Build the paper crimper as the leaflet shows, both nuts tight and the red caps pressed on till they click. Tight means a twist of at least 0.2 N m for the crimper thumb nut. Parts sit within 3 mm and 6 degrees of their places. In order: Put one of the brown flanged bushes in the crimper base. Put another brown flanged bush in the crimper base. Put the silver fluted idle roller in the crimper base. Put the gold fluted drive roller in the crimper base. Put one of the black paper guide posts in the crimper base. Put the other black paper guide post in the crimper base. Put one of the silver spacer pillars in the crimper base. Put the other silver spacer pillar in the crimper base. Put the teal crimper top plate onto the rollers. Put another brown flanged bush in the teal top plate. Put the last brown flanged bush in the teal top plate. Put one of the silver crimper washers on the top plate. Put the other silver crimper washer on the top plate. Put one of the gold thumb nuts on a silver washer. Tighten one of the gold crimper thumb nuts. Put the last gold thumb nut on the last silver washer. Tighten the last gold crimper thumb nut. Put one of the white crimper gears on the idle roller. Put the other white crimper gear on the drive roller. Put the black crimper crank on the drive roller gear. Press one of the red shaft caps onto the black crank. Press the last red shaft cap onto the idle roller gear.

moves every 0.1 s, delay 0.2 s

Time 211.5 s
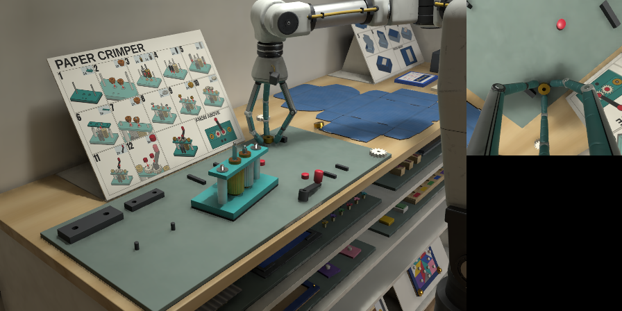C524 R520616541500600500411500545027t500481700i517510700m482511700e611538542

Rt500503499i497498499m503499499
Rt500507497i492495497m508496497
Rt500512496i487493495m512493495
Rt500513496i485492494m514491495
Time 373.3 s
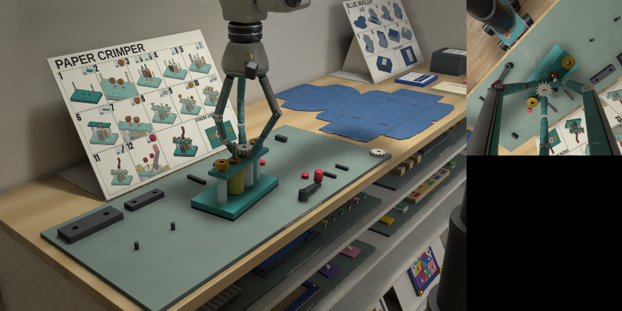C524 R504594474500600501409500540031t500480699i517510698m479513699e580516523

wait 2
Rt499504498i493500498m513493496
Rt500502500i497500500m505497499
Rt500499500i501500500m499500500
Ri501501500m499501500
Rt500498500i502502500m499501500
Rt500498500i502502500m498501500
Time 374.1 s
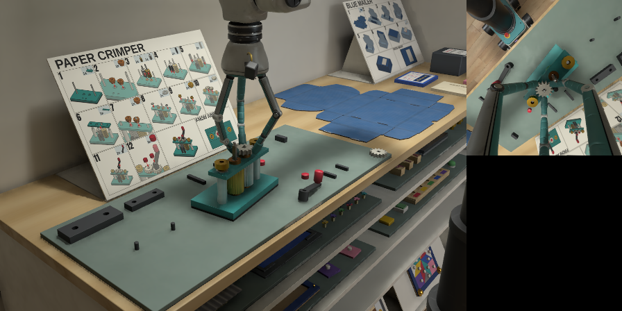C524 R504594474500600501409500540033t500478699i518510698m477513699e580516523

Rt500494500i505504500m496503500
Rt500490500i510506500m492505500
Ri508505500m494504500
Ri505503501m498501500
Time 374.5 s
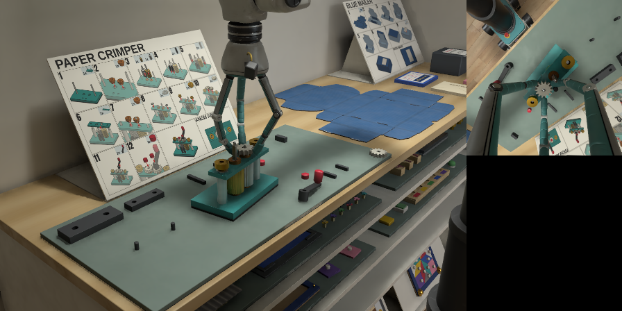C524 R504594474500600501409500540042t500474699i522513698m474515699e580516523

hold
R501500499
R501499499m501499500
R502491500
R503480501500499500500e502487506
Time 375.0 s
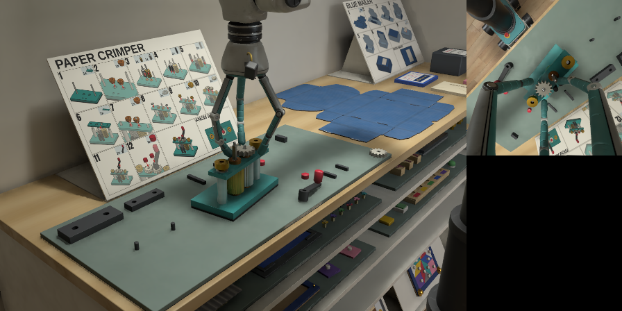C524 R504594474500600501409500540055t500467699i529517699m470517699e580516523

R510469505500496500500
R521465510500491500500
R537477519500482499500
R550494528500475499500
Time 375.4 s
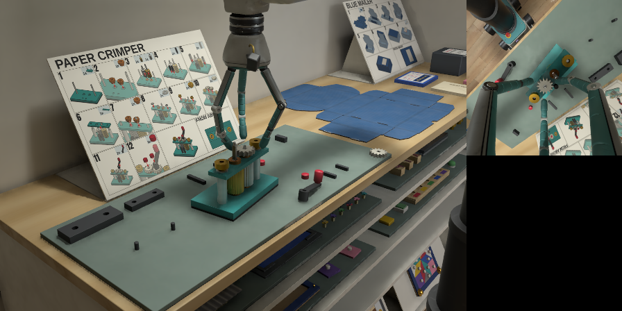C524 R506588475500600500408499538054t500467699i529517699m471517699e583511526

R558509533500470499500
R561517535500469499500
R562519535500468499500e571491516
R562519535500468499500
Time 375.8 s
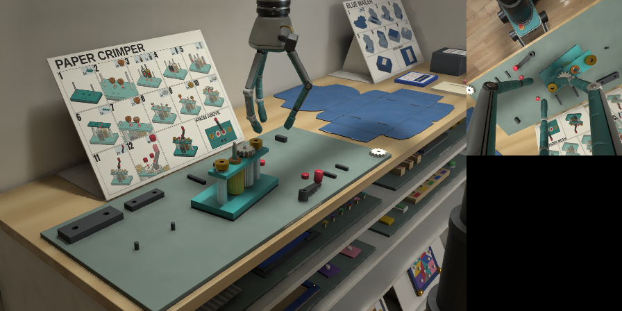C524 R522586485500600501401500511054t500467699i529517699m471517699e601508533

R561519536500468499500
R561520536500469499500
R561520536501469500500
R561519535501469500500
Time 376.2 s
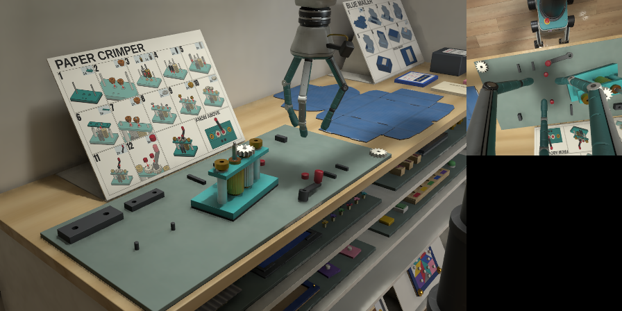C524 R542593497500600500403500475054t500467699i529517699m471517699e625505536

R561520536501468500500e569482490
R560520538500468499500e565481487
R558520538500469499500
R556520535500471499500
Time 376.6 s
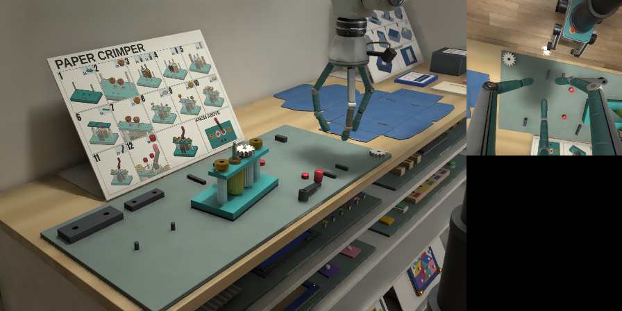C524 R561600510500600501418500443054t500467699i529517699m471517699e648500534

R545519526501477500500
R532516518501484500500
R517511509501491500500
hold
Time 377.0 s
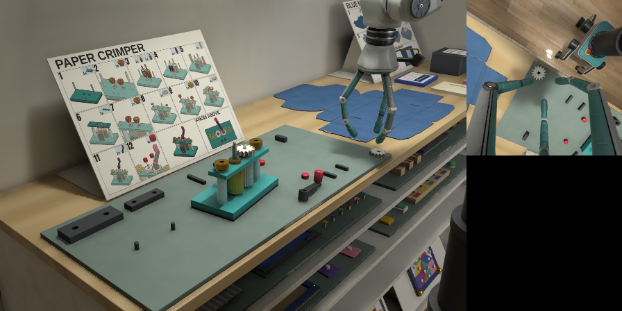C524 R578607521500600500439500421054t500467699i529517699m471517699e662497529

hold
hold
hold
R501502497500491500500
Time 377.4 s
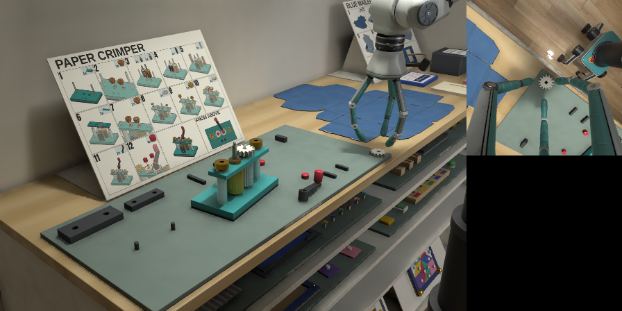C524 R581609523500600501444501417054t500467699i529517699m471517699e664497528

R501505496500482499500
R501509496500476499500
R501512496500476499500
R501516496500483500500
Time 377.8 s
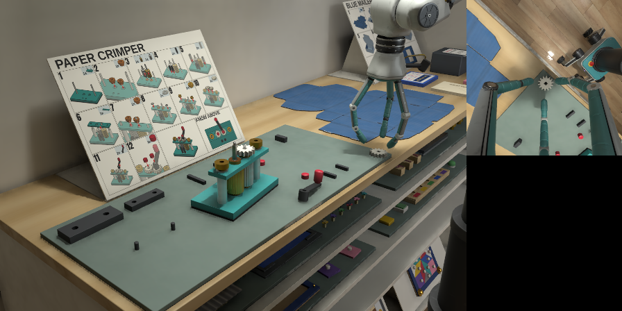C524 R581611522500600501457501410054t500467699i529517699m471517699e663497529

R501517496500490500500
R501513497
R501507498
hold
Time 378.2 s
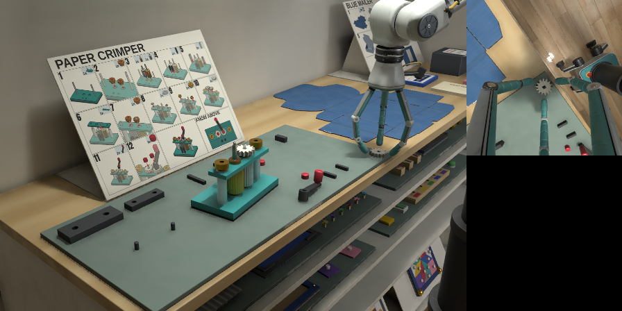C524 R581616521501600501471501404054t500467699i529517699m471517699e661499529

hold
hold
Rt500502500i498498500m502499500
Rt500504500i496497500m504498500
hold
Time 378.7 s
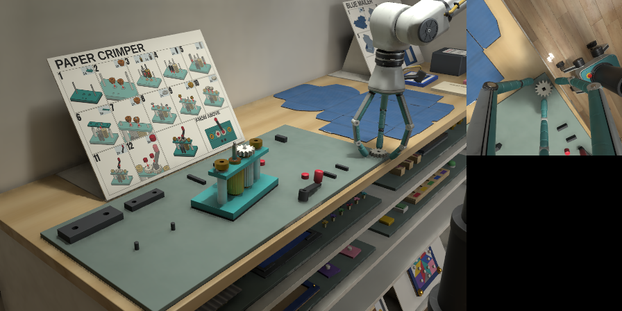C524 R582617521501600501472501404054t500467699i529517699m471517699e661500529

Rt500504500i496498500m504498500
Rt500504500i496498500m504498500
Ri496498500
Rt500504500i496498500m504498500
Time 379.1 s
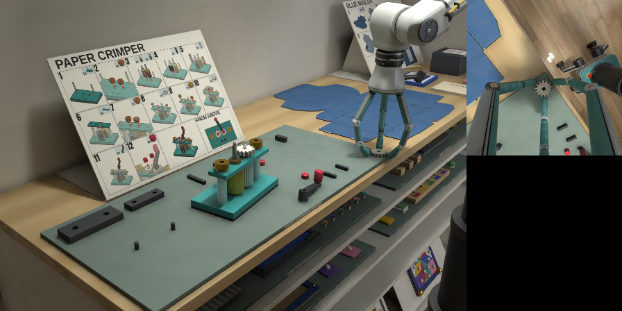C524 R582617521501600501472501404042t500473699i524513699m476514699e661500529

Ri496498500m504498500
Rt500499500i496498500m504498500
Rt500501500i496498499m503498499
Rt500506498i491495497m508495497
Rt500511497i486492495m514492495
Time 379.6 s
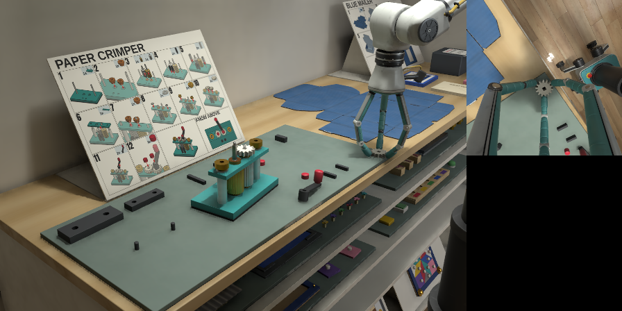C524 R582617521501600501472501404037t500474699i520511700m478512700e661500529

hold
Rm512494497
Rt500504500i492496498m507497499
R498494497t500502500i492500498m508498498
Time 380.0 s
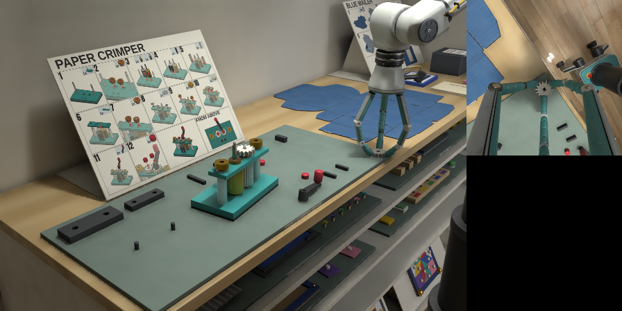C524 R582617521501600501472501404029t500479698i518508698m480510698e661500529

R495486494
R485478488500499500500i491500498
R471476479500497500500t500502500i492498498m509497498e481498509
R456475471500495500500t500502499m510496497
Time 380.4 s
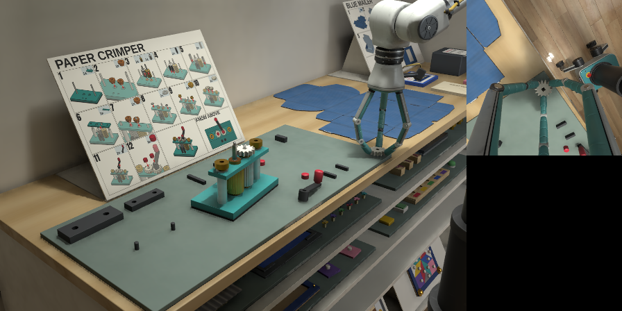C524 R580614520501600501472501404029t500480698i518508698m479510699e661499529

R446475466500494500500t500503499
R441474463500493500500i492497498
R439472461499493500500
R440472460499493500500i491497497m510495497e437503511
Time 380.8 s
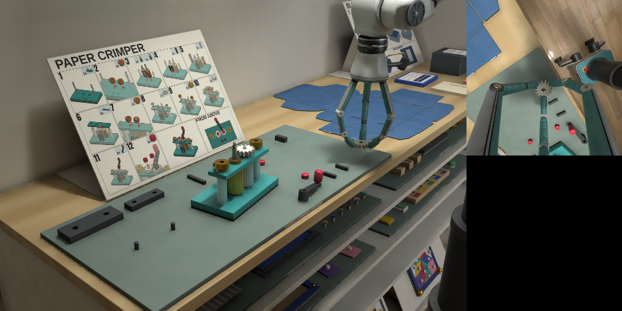C524 R564606510500600501478501403030t500480698i518508699m479511699e646501534

R441473459500494500500t500504499e434501508
R442474459500494500500t500505499i491496497m511494497
R442473460500494500500
R442472461499493500500i491496497m511493496
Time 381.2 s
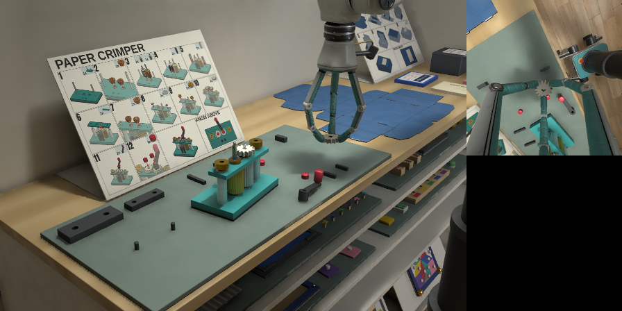C524 R544597497500600500485500401030t500479698i518508698m479511699e623502537

R443473461500493500500
R442474461500493500500t500506498i490496497
R440475462500494501500e435491485
R440475462500494500500t500507498m512493496
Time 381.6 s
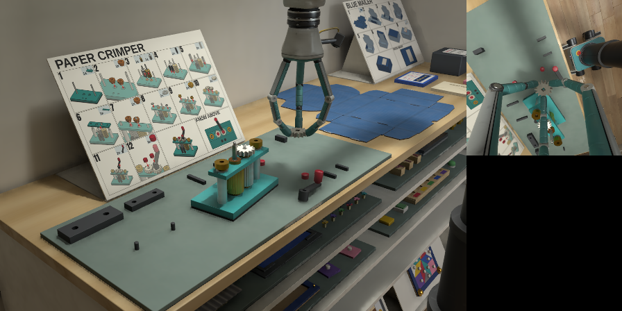C524 R525589485500600500493500400030t500479698i518508698m479510699e600502535

R440474462499494501500
R444477463499494500500
R451481466500494501500
R463491473500495501500
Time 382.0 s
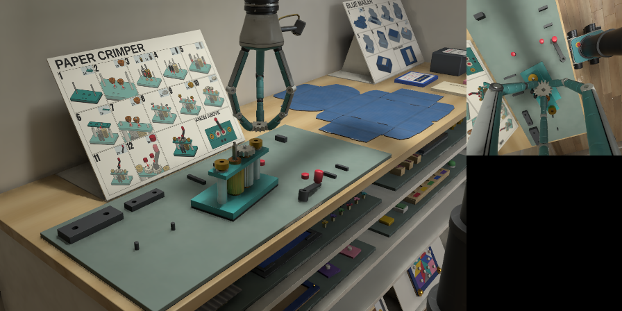C524 R505581473500600499500499400030t500479698i518508698m479511699e578498527

R476502482
R487508491m511492496
R495508496
R498503498
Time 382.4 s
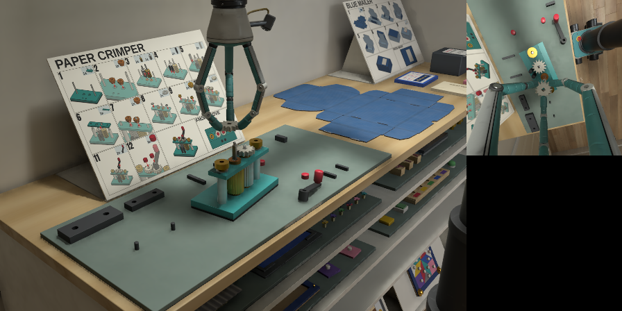C524 R495580466500600499504499400030t500479698i518508698m479510699e569498522

hold
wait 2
R502501499500501500500
R504502499500502500500
R505504499500503500500
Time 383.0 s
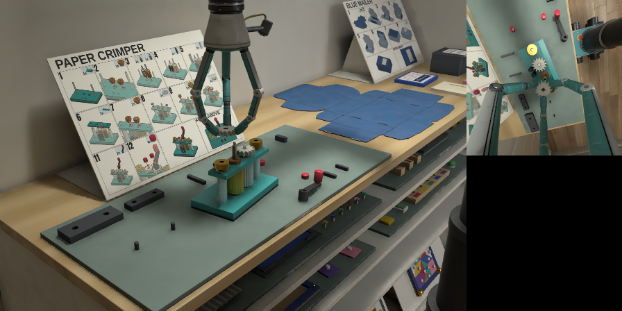C524 R495581465500600499504499400030t500479698i517508698m479510699e568499521

R506504499
R505504499500503501500i491495497m511491496
R505504500
R505504501500503501500
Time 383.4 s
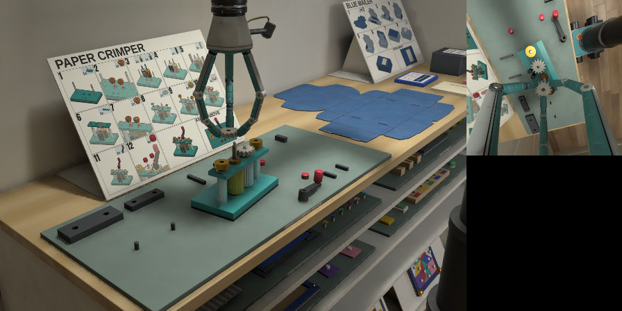C524 R496583466500600499501499400030t500479698i517508698m479510699e570500522

R505504501
R505504500500502500500
R504505499500502500500
R502506499i492495497
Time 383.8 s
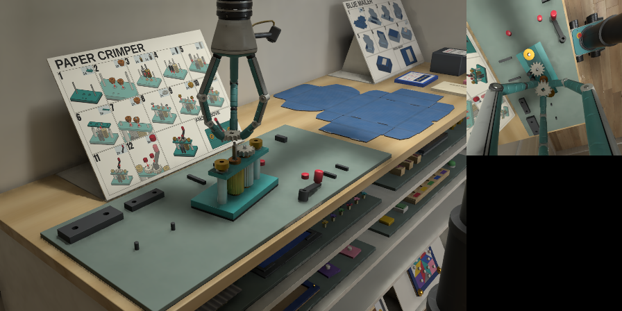C524 R498584466498600499498499400030t500479698i517508698m478510699e572502523

R501506499
R500506499
R500506498
R500506498
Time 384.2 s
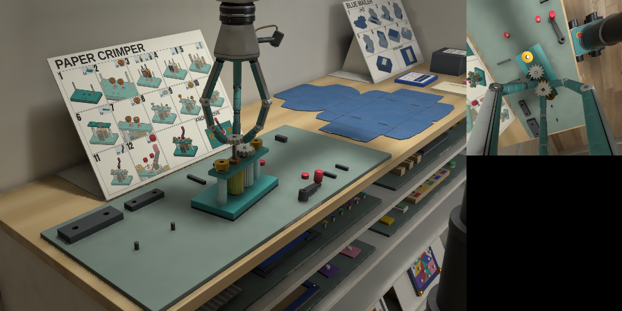C524 R499586467499600499497499400030t500478698i517507698m478509699e572503523

R500506498500499501500
R500506498i493495498m512492496
R500506499501498500500
R500506499501497500500
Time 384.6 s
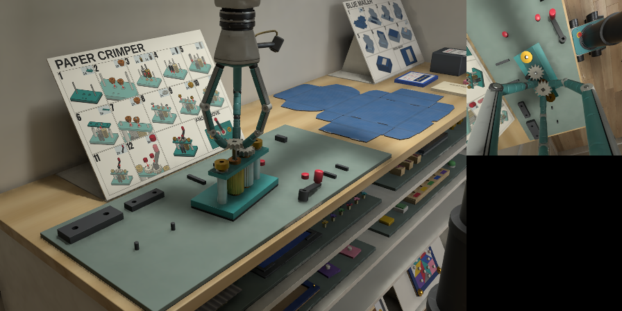C524 R498589466498600499497499400030t500478698i517507698m478509699e573504523

R500507499
R500507499500498500500
R500506499500498500500e500500500
R500505499
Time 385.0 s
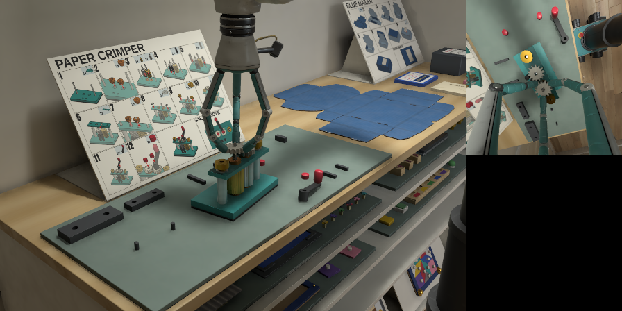C524 R498591467498600499500499400030t500478698i518507698m479510699e572505522

R500505499
hold
hold
hold
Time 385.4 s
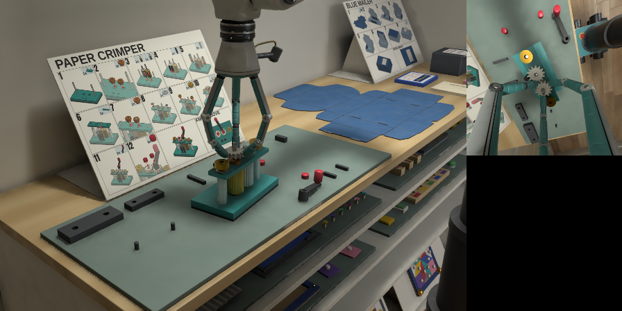C524 R498593467498600499501499400030t500479698i518507698m479510699e572505522

R501499499
R501497499
hold
hold
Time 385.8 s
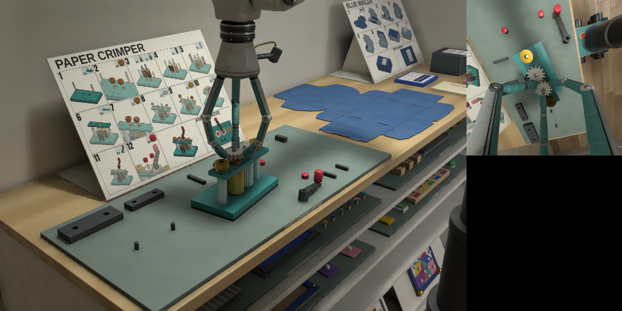C524 R498593467498600499502499400030t500479698i518507698m479510699e572505522

R500498498i493496498m510491497
hold
hold
hold
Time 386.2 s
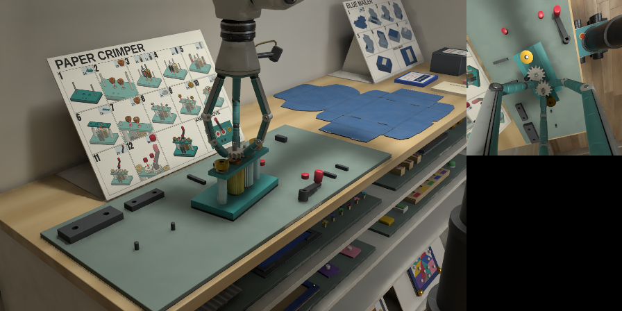C524 R499592467498600499502499400030t500478698i518507698m479510699e572505522

hold
R500500499
R500501500500501500500
R501503500
R501503500
hold
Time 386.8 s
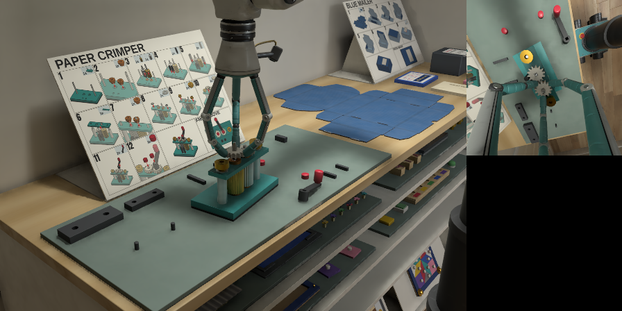C524 R498593467498600499501499400030t500478698i518507698m478510699e572505522

Ri495495498m511491496
hold
R500499499
hold
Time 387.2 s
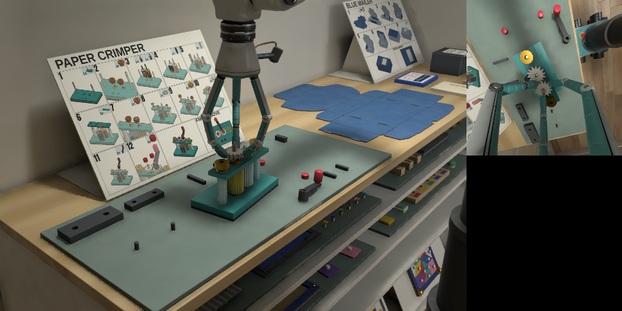C524 R498593467498600499501499400030t500479698i518508698m478510699e573505522

hold
hold
hold
hold
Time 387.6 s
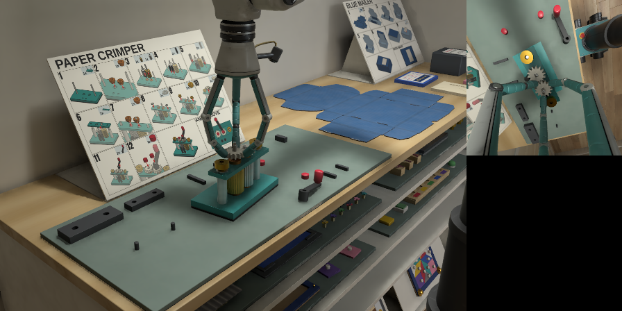C524 R498593467498600499501499400030t500479698i518507698m479510699e572505522

R501497498
R501495498
hold
R500496499
hold
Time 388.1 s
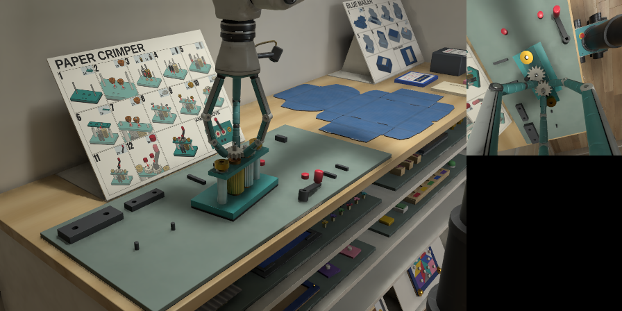C524 R499592467498600499501499400030t500478698i518507698m479510699e573505523

hold
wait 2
R500501498
R500503498
R500504497
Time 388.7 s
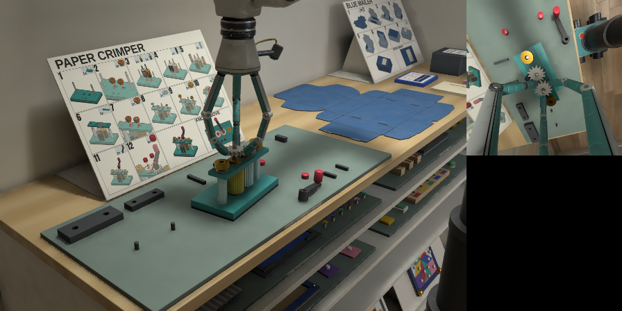C524 R499592467498600499501499400030t500478698i518507698m479510699e573505523

R500505497500501501500
hold
hold
hold
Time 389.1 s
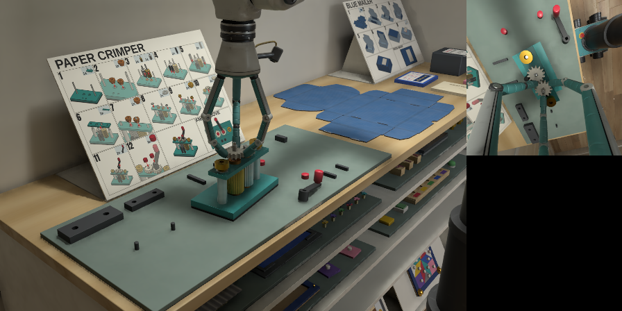C524 R498593467497600499500499400030t500478698i518507698m479510699e573506522

hold
hold
hold
hold
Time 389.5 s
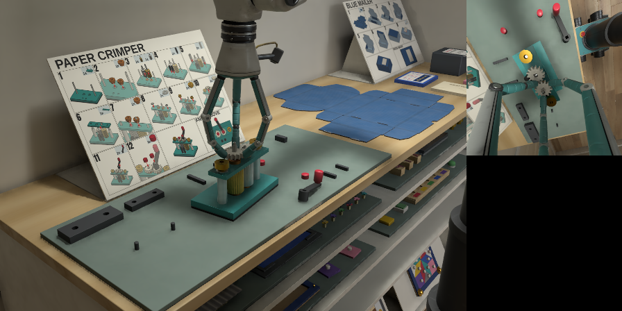C524 R498593467497600499500499400030t500478698i518507698m479510699e573506522

Rt500504499i497498499m505495498
R502501498t500499500i500500501m500500501
R502500498i501500500m499500500
Rt500498500i501501500m499501500
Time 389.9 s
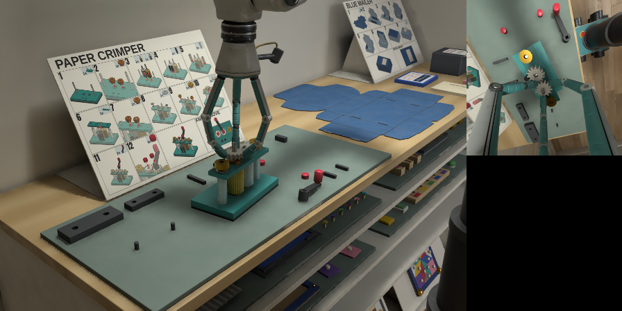C524 R498593467497600499500499400031t500478698i518507698m479510699e573506522

Rt500498500i502501499m498501499
Rt500497501i503501500m497501500
Rt500495501i503502500m497502500
Rt500494501
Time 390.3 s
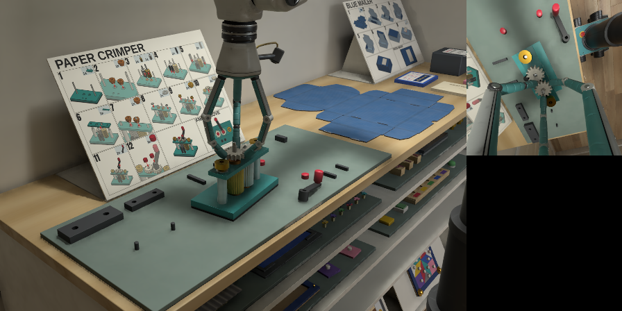C524 R499593466497600499500499400035t500477698i520508698m476511699e573506523

Rm499501500
Rt500494501
hold
Rt500495501
